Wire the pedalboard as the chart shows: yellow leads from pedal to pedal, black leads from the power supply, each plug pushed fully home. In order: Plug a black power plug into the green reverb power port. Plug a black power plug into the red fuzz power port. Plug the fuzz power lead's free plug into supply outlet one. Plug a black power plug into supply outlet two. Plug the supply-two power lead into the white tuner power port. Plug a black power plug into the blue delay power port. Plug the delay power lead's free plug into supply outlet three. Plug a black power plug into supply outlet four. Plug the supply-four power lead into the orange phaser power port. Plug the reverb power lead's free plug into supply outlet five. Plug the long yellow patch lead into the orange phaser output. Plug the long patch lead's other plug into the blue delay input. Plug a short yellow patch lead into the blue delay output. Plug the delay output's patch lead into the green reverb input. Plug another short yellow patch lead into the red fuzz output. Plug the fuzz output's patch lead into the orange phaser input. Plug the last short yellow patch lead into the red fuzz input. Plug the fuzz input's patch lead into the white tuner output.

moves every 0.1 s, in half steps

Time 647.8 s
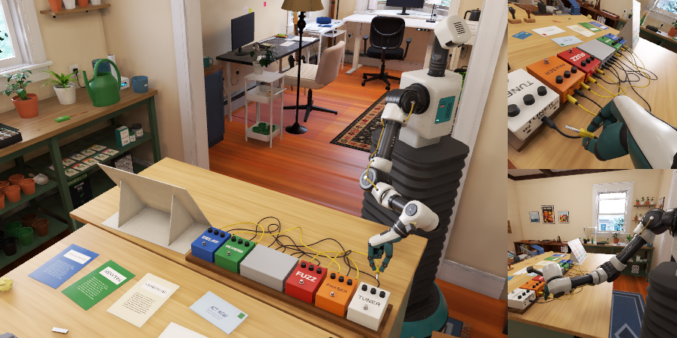C528 R603745530494594466406507534001t515535625i516558625m506544565r489542557l478541552e620713617

R472518475500532500500
R477518472500526500500t501509497
R485516479500518500500t501508498i501493498l500500499
R489510486500512500500t501509497i501491497m500501499r500501499
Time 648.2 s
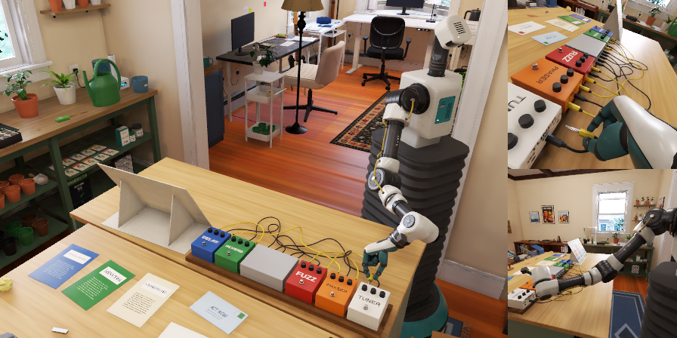C528 R598749525489594468414507551001t515535625i516558625m506544565r489542557l478541552e625709608

Rt501507498i501493498
hold
R501500502l501500500
hold
hold
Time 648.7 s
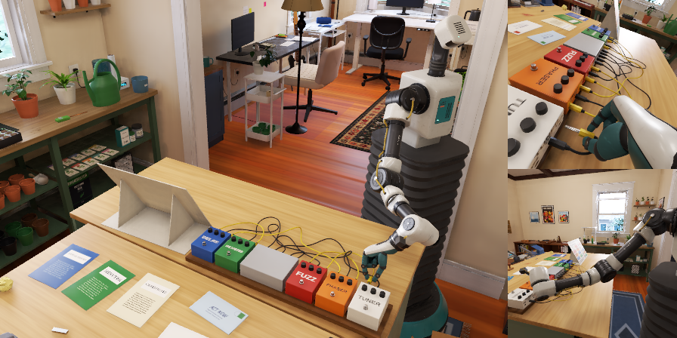C528 R597749524488594468415507553002t515535625i516559626m506545564r490543557l478541552e626708607

R500500500498500501500
R501500498
R499500496498502501500
R497500495498502501500
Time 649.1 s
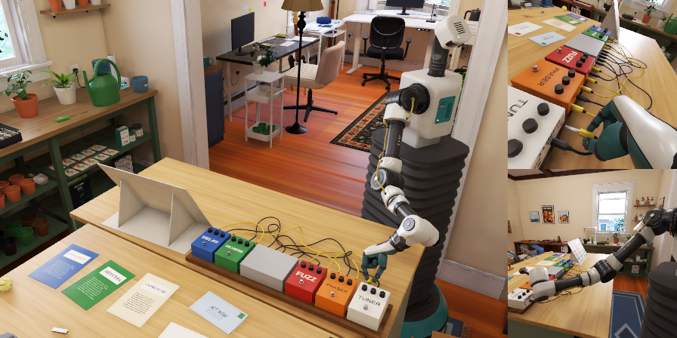C528 R597749523487594467416507553002t515535625i516559626m506545564r490543557l478541552e627708606

R497500495
R497500495
R497498495
R497500495
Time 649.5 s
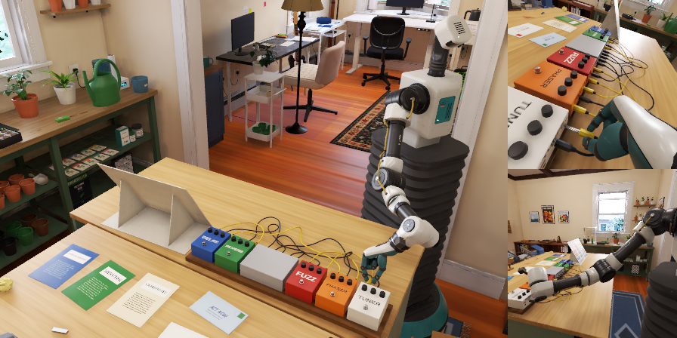C528 R596749522487593467416507554002t515535625i516559626m506545564r490543557l478541552e627707605

R497500497
R497500497
hold
R499500498
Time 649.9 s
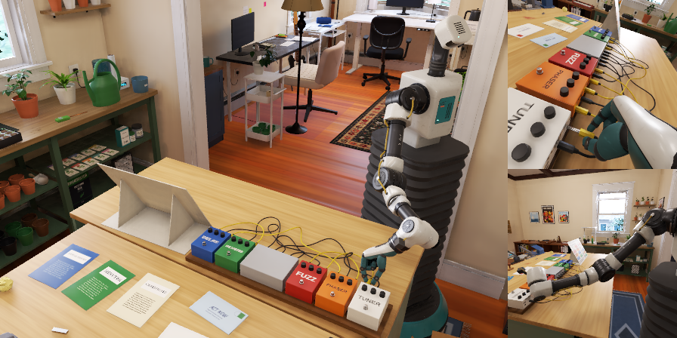C528 R595749521487593467416507554002t515535625i516559626m506545564r490543557l478541552e628706604

R499500498
R499500498
hold
hold
hold
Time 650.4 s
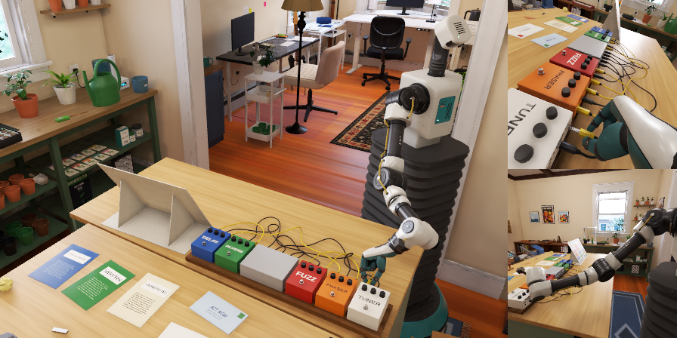C528 R595749520486593467416507554002t515535625i516559626m506545564r490543557l478541552e628705603

hold
hold
R499498504
hold
hold
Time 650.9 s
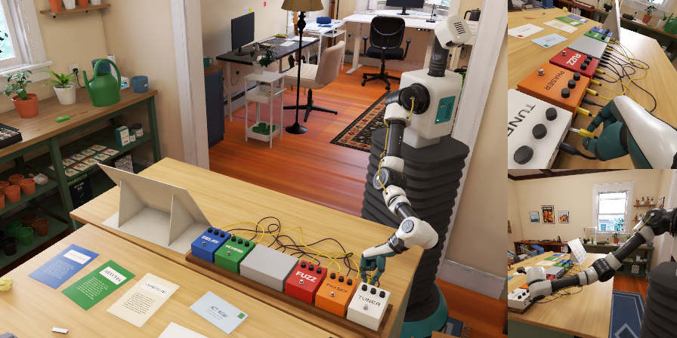C528 R595749520486593467416507554002t515535625i516559626m506545564r490543557l478541552e628705604

hold
R500500500
hold
R499500498
R499500496
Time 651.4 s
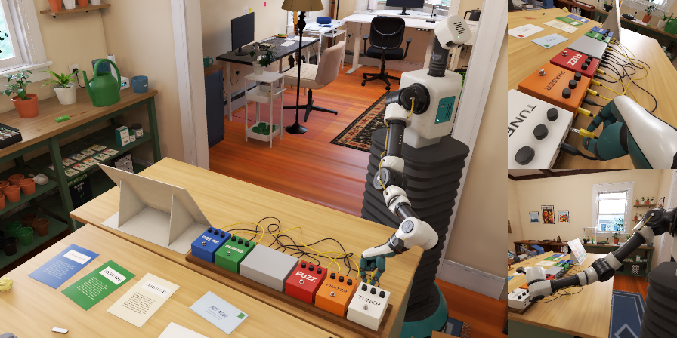C528 R595749520487593467416507554002t515535625i516559626m506545564r490543557l478541552e628705603

R497500495
R497498495
R495500494t503509498i502491497
R495500494t503510497i502489496
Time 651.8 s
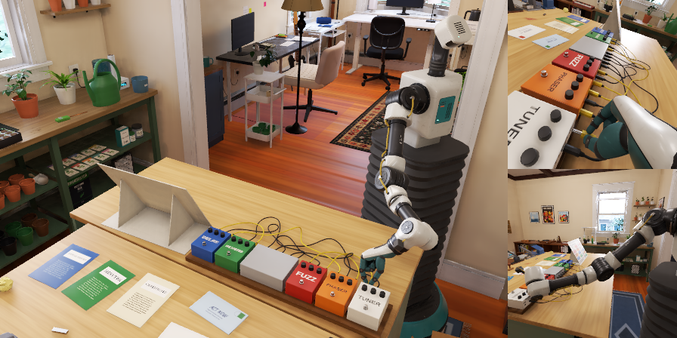C528 R594749519486593467416507554000t516539624i517554624m506545564r490543557l478541552e629704602

R497502495t502504499i501496499
Ri500497499m500499501r500499501l500500501
R499504498t499503499m500499502r500499502l500499502
Rm500499503r500499503
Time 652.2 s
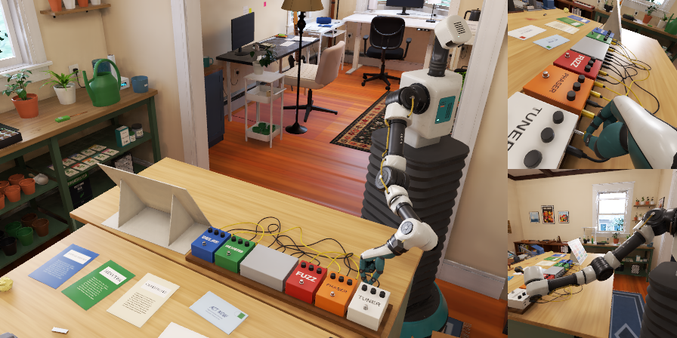C528 R593749518486593467416507554000t516541623i517553624m507544565r490542558l478541553e629703601

R501504498m500500503l501499502
Rt500502499
Rr500500501
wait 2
R503504503t500501500i500498500m500499501r500499501l500500501
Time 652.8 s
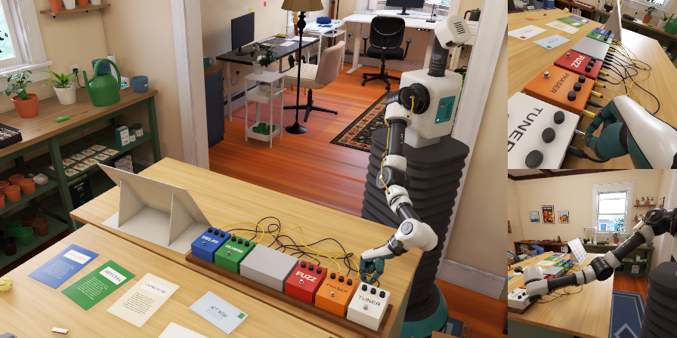C528 R593749517486593467416507554000t515541623i517554624m507544567r490542560l479540554e629703600

R505504506t501497501i500503501m500500502r500499503l500500502
R504504507t500492501i499507501m500501504r500499505l500499504
R506506508t500490502i499509501m500501504r500499505l500499504
R506506508t499491501i498509501m500500502r500500502
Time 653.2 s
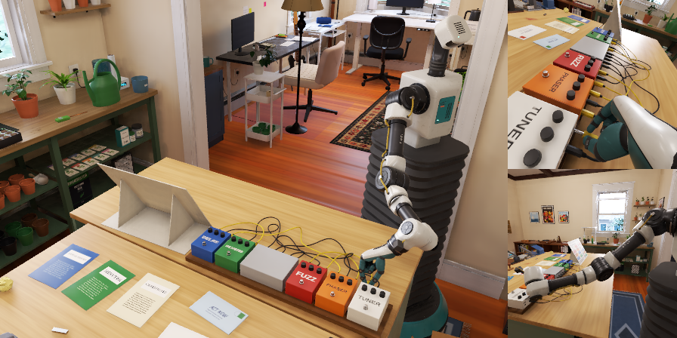C528 R594749518486593467416507554002t515535624i516559625m507545571r490540565l479539558e629703601

R506506508t500495501i499505501m500500502r500500501
Rt500499500i500501500
R503502505
Rm500499501
R501502504
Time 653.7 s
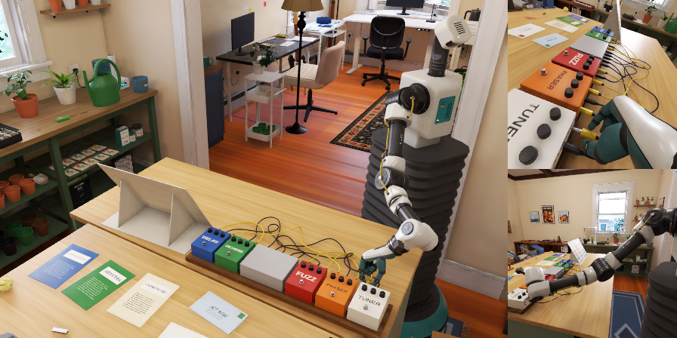C528 R594750519486593467416507554008t515531624i516563625m507545573r490540566l478539559e629704602

hold
hold
hold
Rt500505500i500495500
hold
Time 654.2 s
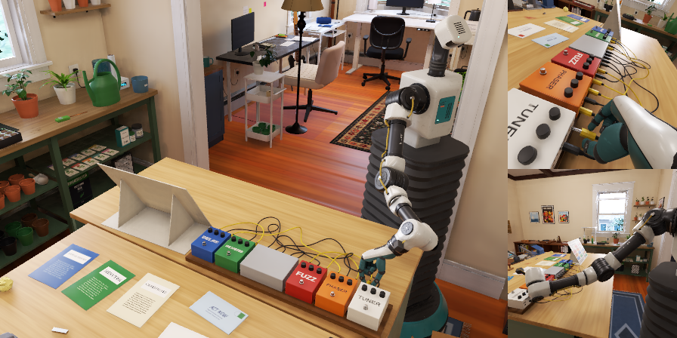C528 R594750519486593467416507554004t515533624i515561626m507544574r490540566l478539559e629704602

Rt500505500i500495500
Rt500501500i500498500
Rt501513495i502486495m500500499r500500499l501500499
Rt503525489i505474488m500500497r500500497l501500497
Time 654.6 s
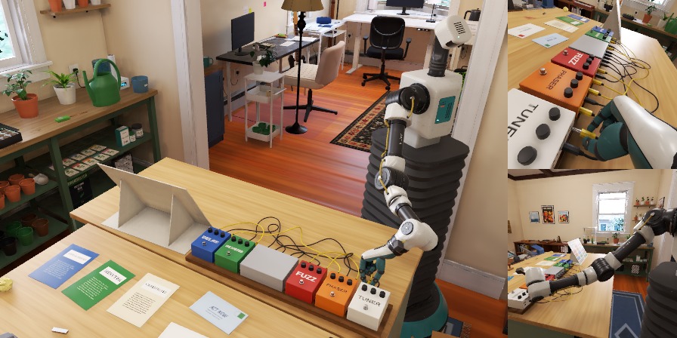C528 R594750519486593467416507554001t515535624i516558626m507544573r490540565l479539559e629704602

Rt504534483i507467482
Rt504532484m500500497r500500497
Rt504532484m500500497r500500497l500500498
Rm500500497l501501498
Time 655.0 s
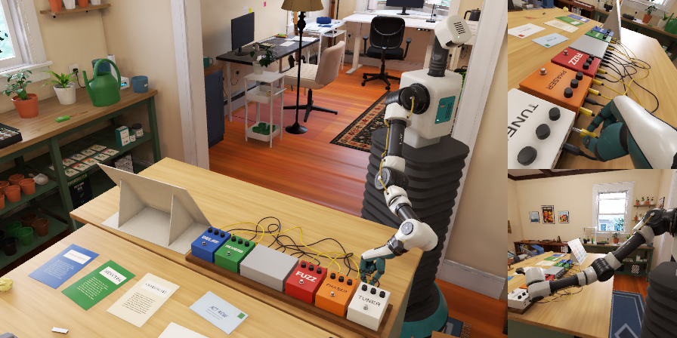C528 R594750519486593467416507554000t515537624i516558625m507544569r490540561l479539555e629704602

Ri507468482m500500497r500500497l501501498
Rm500500497r500501497l500501498
hold
Rm500500497r500501497l500500498
R500500500
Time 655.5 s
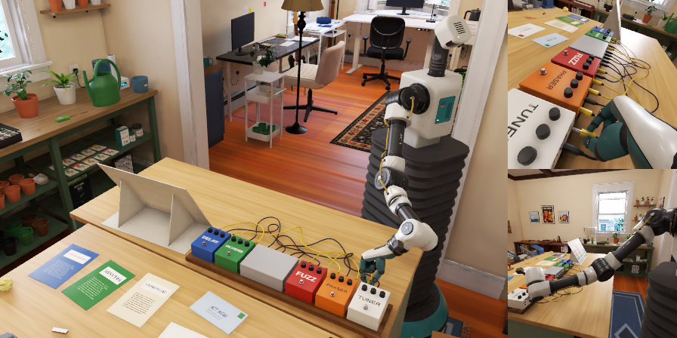C528 R594750519486593467416507554000t515537624i516558625m507544566r490541558l479540553e629704602

R499500498m500500497r500501498l500501498
R497500495
R498500493
R496500493m500501499r500502499l500501500
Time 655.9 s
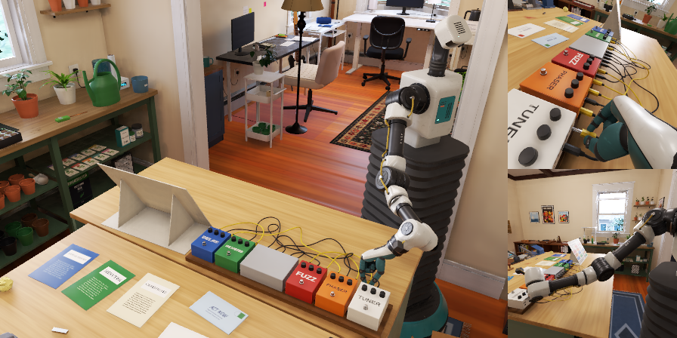C528 R594750519486593467416507554000t514537623i516558625m507544563r490542556l478541551e629704601

R497500491
R495500490
R495500488
R497500491
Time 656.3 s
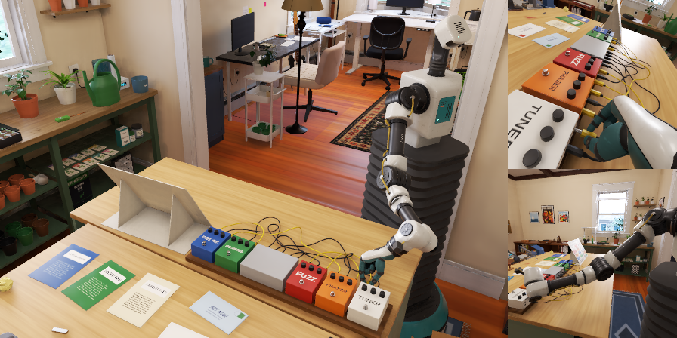C528 R593750518487594467416507554000t514537623i516558625m507545562r490543556l478542551e630702600

R495500490
R495502490
R495502490
R493502488t507531485
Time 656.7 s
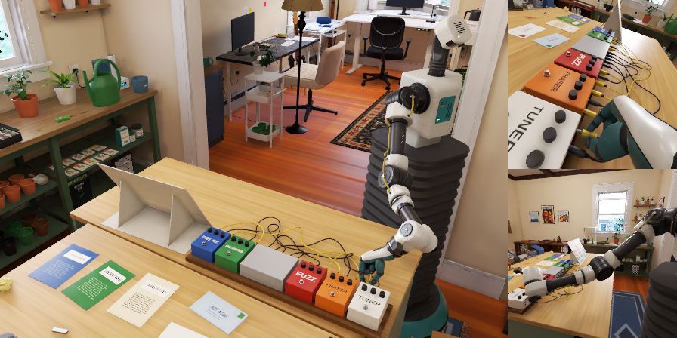C528 R593750517487594467416507554000t513537623i516558625m507545562r490543556l478542551e631701599

R494502486
R492502485
R492504485
R494504486t511531485i506470484
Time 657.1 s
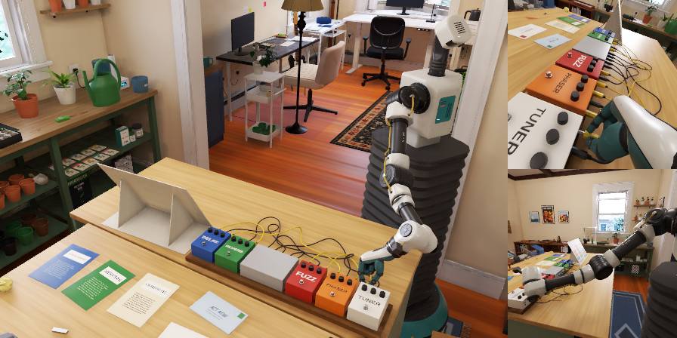C528 R592749516487594467416507554000t510538623i516556625m507545562r490543556l478542551e631700597

R493506483t509531485
R493506483
R495512488t506524488i505474486
Ri505473485
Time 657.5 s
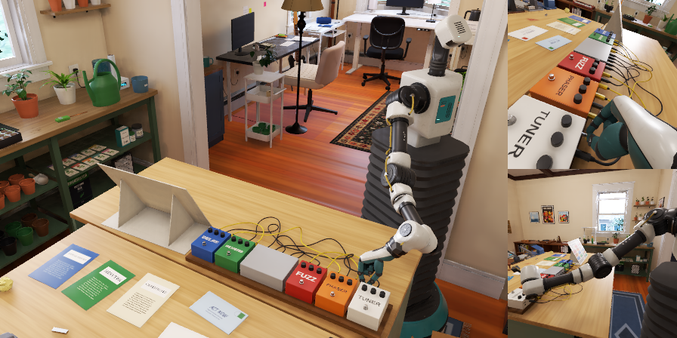C528 R592748515486593467416507554000t511543622i517554624m507545562r490543556l478542551e632698595

Rt506521489i504477487
Rt507516493i503483491m500500501r499499501
R499512504t506514495i502486493l500499501
Rt504492504i498504503m499498512r500497510l501497509
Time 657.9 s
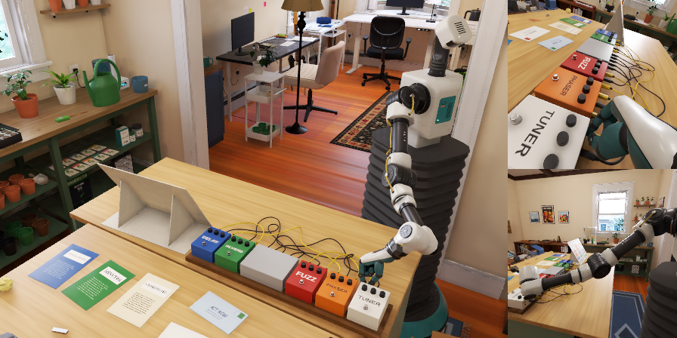C528 R591748513487593466416507554000t510545621i518550623m507545563r490543556l478542551e632697595

hold
Ri499503502
Rt503493500i497518502
Rt503495500i497522502
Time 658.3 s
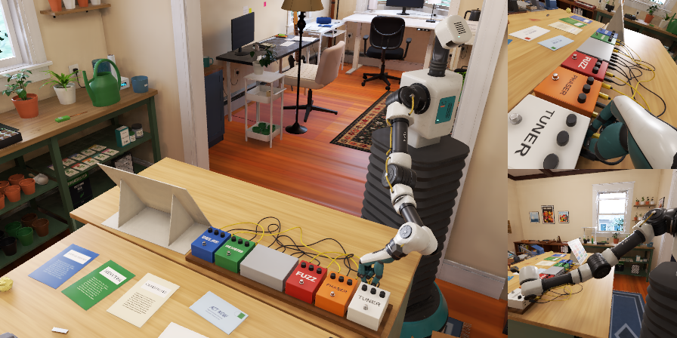C528 R591749513487593466416507553000t513535625i518547623m506543574r490540566l479539560e632697595

R500508506i496525503
Ri496525504
Rt501498500i496525504
Rt501497500i496526504
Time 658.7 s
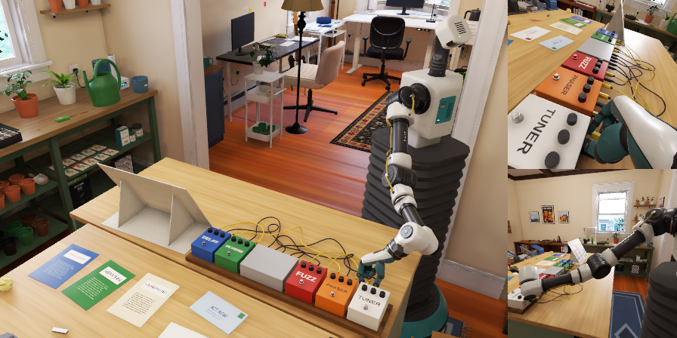C528 R591749513487593467416507554008t515532624i515566624m506543575r490540566l479539560e632698595

R498506506i499507502
R502498507t500499500i501493501
R505500512t499500500i501490500
R509500513t500501500i501489499
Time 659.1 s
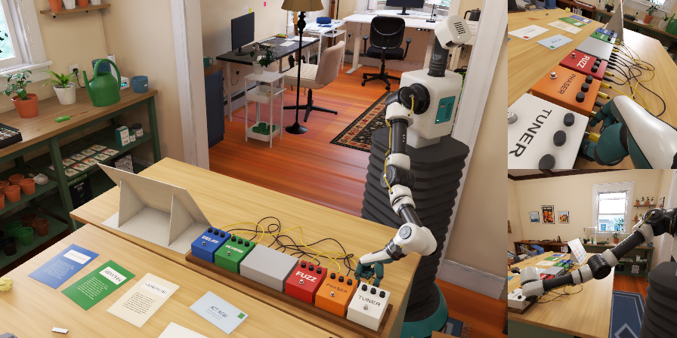C528 R591750514486593467416507554011t515530624i515569626m506543574r490540566l479539560e632699596

R510500516
R509500517i500497500
R507502517
R507502517
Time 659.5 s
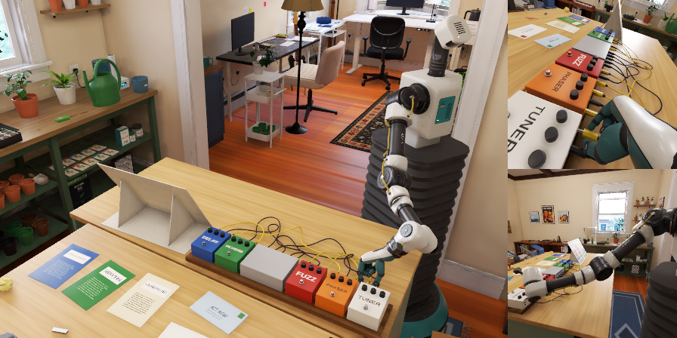C528 R593750517486593467416507554007t515531624i515563626m506543574r490540566l479539560e630702600

R508500515
R507500512
hold
hold
